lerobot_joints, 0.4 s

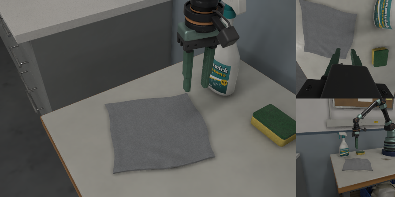R joints -2 22 105 53 17, 413 15 131, 0 0 -100, -26 -97 0, 29. Camera 32 363 531, 65 -39 -66, -53 -85 -2
{"j1.pos": -2.1, "j2.pos": 21.9, "j3.pos": 105.0, "j4.pos": 53.3, "j5.pos": 17.1, "grip.pos": 37}

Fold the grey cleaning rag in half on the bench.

{"j1.pos": 2.3, "j2.pos": 32.7, "j3.pos": 104.6, "j4.pos": 42.8, "j5.pos": 19.0, "grip.pos": 37}
